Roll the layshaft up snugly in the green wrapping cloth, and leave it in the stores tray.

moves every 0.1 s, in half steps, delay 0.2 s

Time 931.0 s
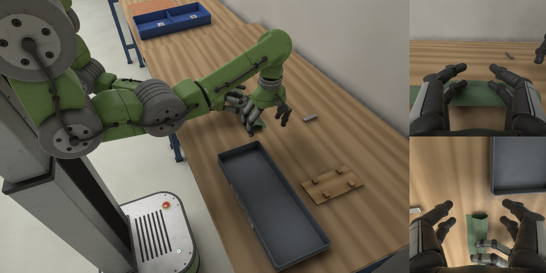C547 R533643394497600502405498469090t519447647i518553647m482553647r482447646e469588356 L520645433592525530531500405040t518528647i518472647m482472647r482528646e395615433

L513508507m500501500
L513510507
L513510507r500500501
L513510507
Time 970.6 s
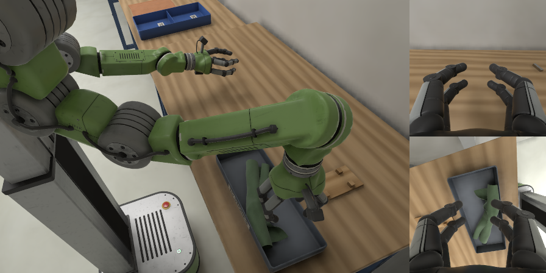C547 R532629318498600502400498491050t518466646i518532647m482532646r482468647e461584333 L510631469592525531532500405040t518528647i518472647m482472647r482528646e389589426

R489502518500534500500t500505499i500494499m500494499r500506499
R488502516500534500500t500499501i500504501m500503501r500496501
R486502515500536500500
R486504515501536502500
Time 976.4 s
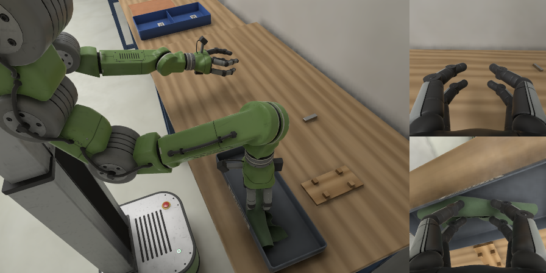C547 R523649340504600502497498600046t518469647i518531647m482530646r482469647e446604338 L510631469592525531532500405040t518528647i518472647m482472647r482528646e389589426

R495502497500490500500r500499500
R494502500500490500500r500501500
R494502500500488500500m500501501r500501499
R496502499499488503500
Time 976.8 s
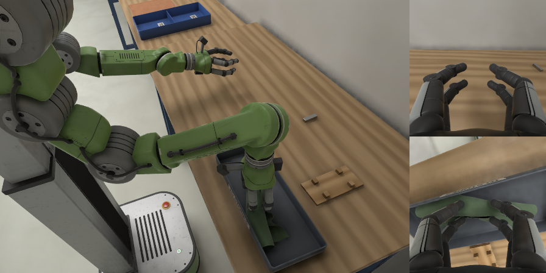C547 R523649340504600503490497599046t518469647i518531647m482531646r482468648e446603338 L510631469592525531532500405040t518528647i518472647m482472647r482528646e389589426

R495502497499488503500m500502501r500501499
R495502497500488500500
R493502498500490500500
R493502498498490501500
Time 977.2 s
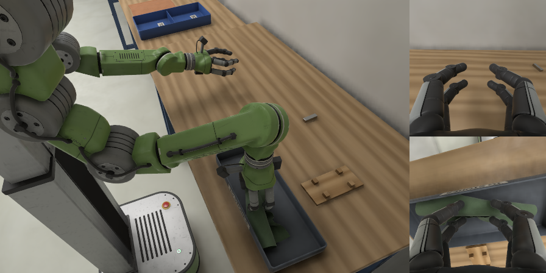C547 R522649340503600504481497598046t518469647i518531647m482530646r482469647e445603338 L510631469592525531532500405040t518528647i518472647m482472647r482528646e389589426

R493502498498488501500
R492504496498488501500
R492504496500488500500m500502501
R492504496500490500500
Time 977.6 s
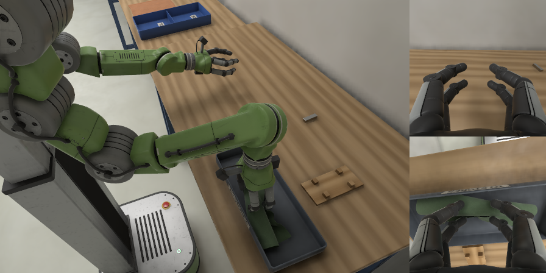C547 R521649339503600503474498597046t518469647i518531647m482531646r482469647e445603338 L510631469592525531532500405040t518528647i518472647m482472647r482528646e389589426

R493502498500490500500
R493502498499492503500
R495502497499494503500
hold
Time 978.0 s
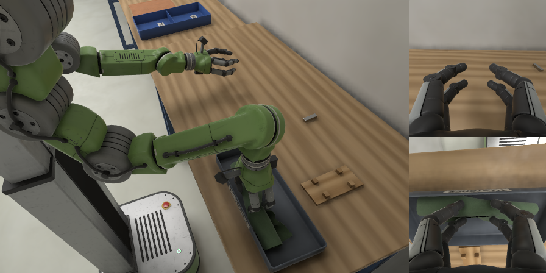C547 R520649339503600504467497594046t518469647i518531647m482531647r482469646e444603338 L510631469592525531532500405040t518528647i518472647m482472647r482528646e389589426

Rm500501500
hold
hold
hold
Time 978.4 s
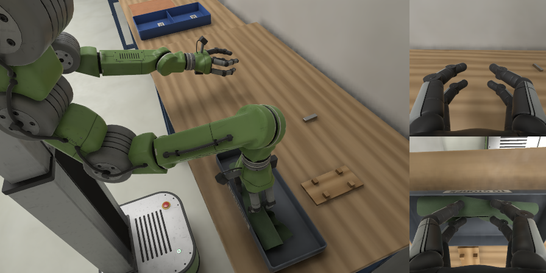C547 R520649339503600504466497594046t518469647i518531647m482532647r482469646e444603338 L510631469592525531532500405040t518528647i518472647m482472647r482528646e389589426

R495494497503500491500
R495488497507500481500
R495484497507502477500m500499500
R496486499509502474500
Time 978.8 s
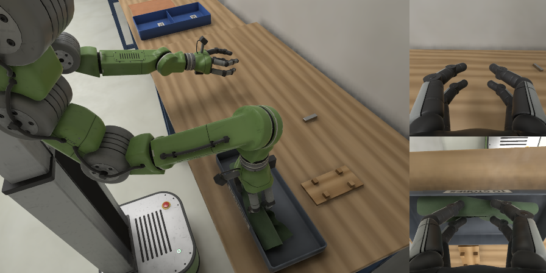C547 R520649339507600505465497594046t518469647i518531647m482532647r482469646e443603338 L510631469592525531532500405040t518528647i518472647m482472647r482528646e389589426

R496490501510502472500
R498496501511502474500
R500502500508502479500
R501506502505502484500
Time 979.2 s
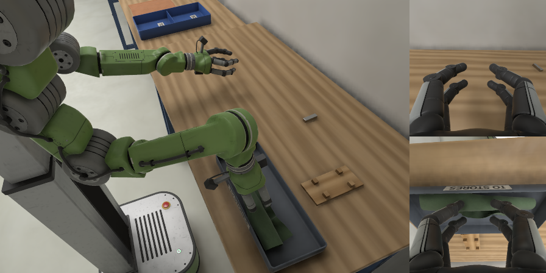C547 R520646339528595512466498594046t518469647i518531647m482531647r482469646e430605339 L510631469592525531532500405040t518528647i518472647m482472647r482528646e389589426

R505504503
R508500504501500496500
R510498505
R512498505
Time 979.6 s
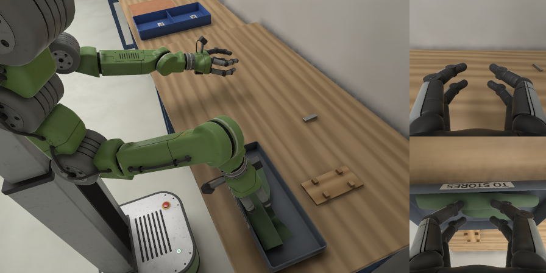C547 R521646340535593514467498594046t518469647i518531647m482531647r482469646e426606339 L510631469592525531532500405040t518528647i518472647m482472647r482528646e389589426

R511496503
R511496503
R512498505
R512498505
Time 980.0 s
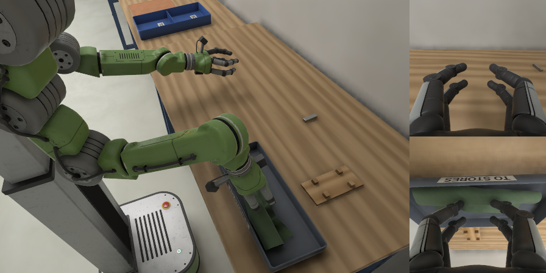C547 R524646340535593514467498594046t518469647i518531647m482531647r482469646e429606339 L510631469592525531532500405040t518528647i518472647m482472647r482528646e389589426

R510498505
R510498505
R512498505
R511498503
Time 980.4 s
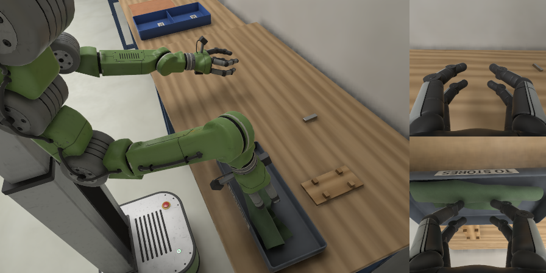C547 R527646341535593514467498594046t518469647i518531647m482531647r482469646e431606338 L510631469592525531532500405040t518528647i518472647m482472647r482528646e389589426

R511500503
R509500503
R510500505
R512500505
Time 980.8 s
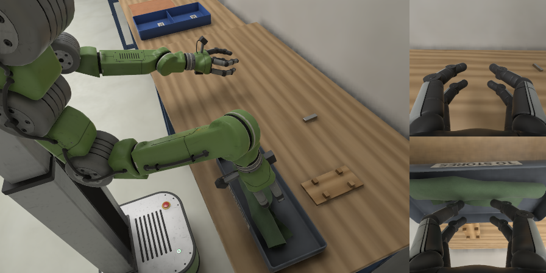C547 R529646342535593514467498594046t518469647i518531647m482531647r482469646e434607338 L510631469592525531532500405040t518528647i518472647m482472647r482528646e389589426

R511500503
R509502503
R509502503
R512502505
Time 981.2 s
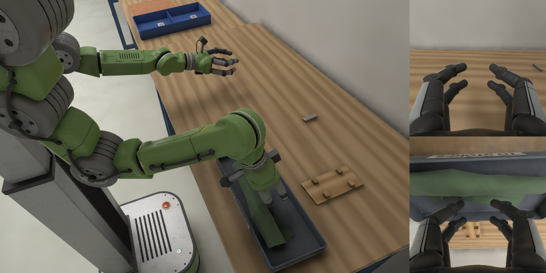C547 R532646343535593514467498594046t518469647i518531647m482531647r482469646e436607338 L510631469592525531532500405040t518528647i518472647m482472647r482528646e389589426

R512502505
R509502503
R505502503
hold
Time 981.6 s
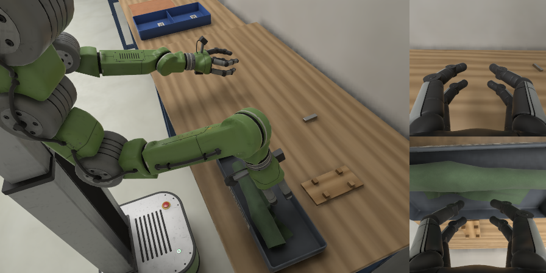C547 R534647344535593514467498594046t518469647i518531647m482531647r482469646e438607338 L510631469592525531532500405040t518528647i518472647m482472647r482528646e389589426

hold
hold
R498488501
R496478499
R491476499
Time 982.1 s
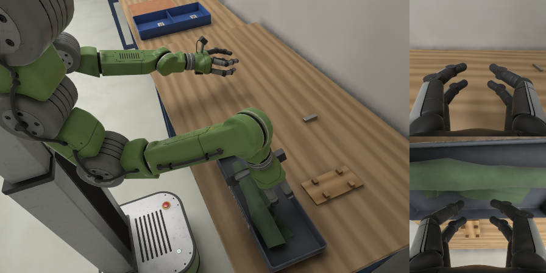C547 R535647344535593514467498594046t518469647i518531647m482531647r482469646e439607338 L510631469592525531532500405040t518528647i518472647m482472647r482528646e389589426

R484482495
R472486490
R458492486
R453498483
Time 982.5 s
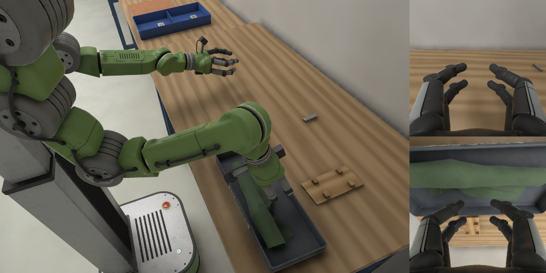C547 R533643344535592514467498594046t518469647i518531647m482531647r482469646e438606338 L510631469592525531532500405040t518528647i518472647m482472647r482528646e389589426

R453504483
R465510488
R479516494
R492522496
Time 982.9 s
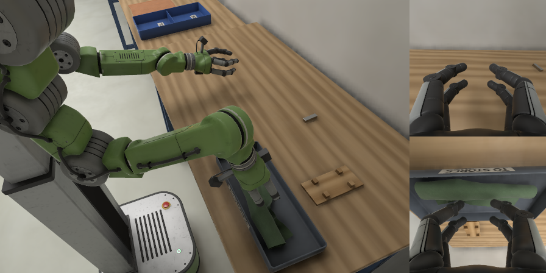C547 R524642341535592514467498594046t518469647i518531647m482531647r482469646e430606339 L510631469592525531532500405040t518528647i518472647m482472647r482528646e389589426

R502522499
R507510502
R509500503
R509496503
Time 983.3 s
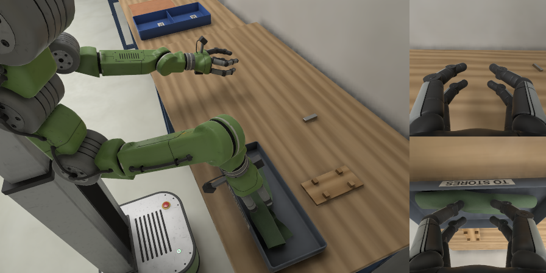C547 R522646340535593514467498594046t518469647i518531647m482531647r482469646e427606339 L510631469592525531532500405040t518528647i518472647m482472647r482528646e389589426

R510496505
R512496505
R511496503
R511498503
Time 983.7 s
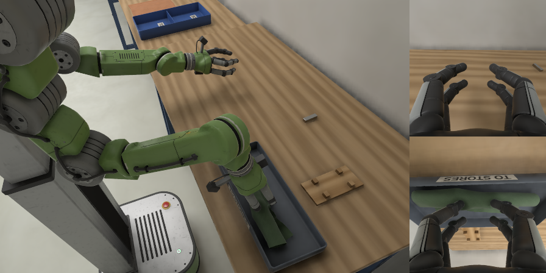C547 R524646341535593514467498594046t518469647i518531647m482531647r482469646e429606339 L510631469592525531532500405040t518528647i518472647m482472647r482528646e389589426

R510498505
R510498505
R511498503
R511498503
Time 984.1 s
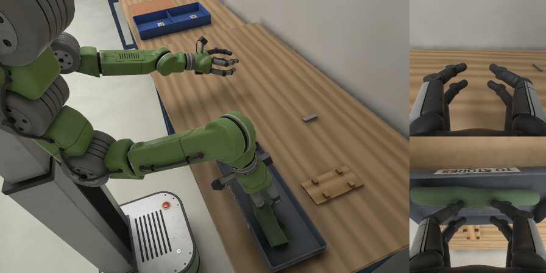C547 R527646341535593514467498594046t518469647i518531647m482531647r482469646e431606338 L510631469592525531532500405040t518528647i518472647m482472647r482528646e389589426

R510498505
R510498505
R510498505
R510500505
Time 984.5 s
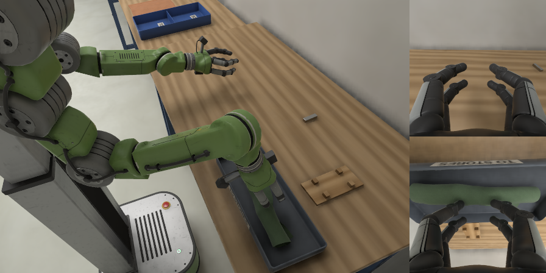C547 R529646342535593514467498594046t518469647i518531647m482531647r482469646e434607338 L510631469592525531532500405040t518528647i518472647m482472647r482528646e389589426

R509500503
R507500502
hold
hold
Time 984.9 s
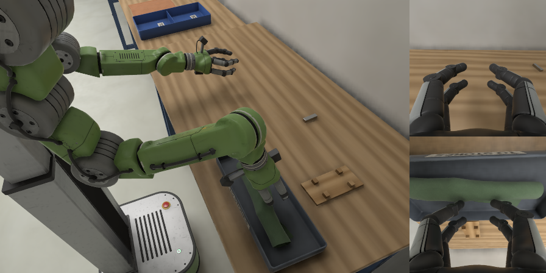C547 R532646343535593514467498594046t518469647i518531647m482531647r482469646e436607338 L510631469592525531532500405040t518528647i518472647m482472647r482528646e389589426

hold
R496492499
R494484500
R489480497
R484482495
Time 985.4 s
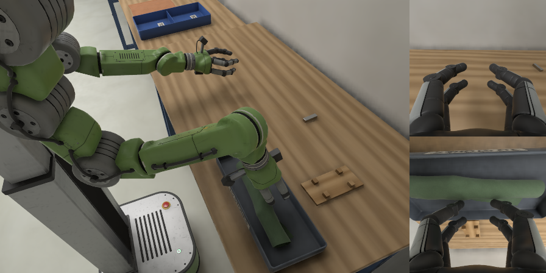C547 R532645343535593514467498594046t518469647i518531647m482531647r482469646e437607338 L510631469592525531532500405040t518528647i518472647m482472647r482528646e389589426

R475488489
R469498489
R469504489
R474510491
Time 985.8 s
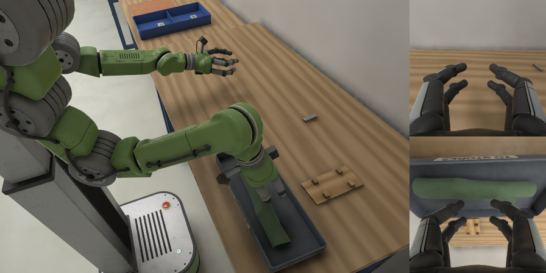C547 R529642342535593514467498594046t518469647i518531647m482531647r482469646e434606338 L510631469592525531532500405040t518528647i518472647m482472647r482528646e389589426

R486516496
R497524499
R502524499
R504520501
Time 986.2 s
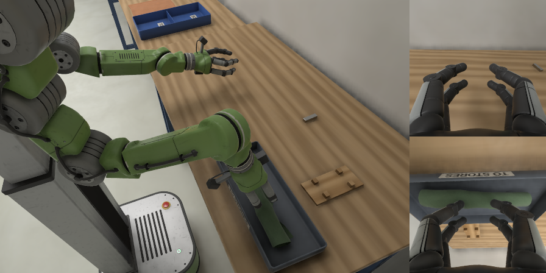C547 R524645341535593514467498594046t518469647i518531647m482531647r482469646e429606339 L510631469592525531532500405040t518528647i518472647m482472647r482528646e389589426

R505508503
R508498504
R510496505
R512496505
